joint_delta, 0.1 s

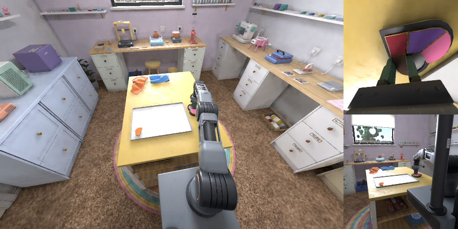R joints 15 76 33 0 72 120, 667 -165 29, 0 0 -100, -71 70 0, 28. Torso joints 473. Base. Camera -3 153 701, 66 -11 -74, -17 -98 0

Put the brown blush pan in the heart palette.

R500499503500498500515 B500500500
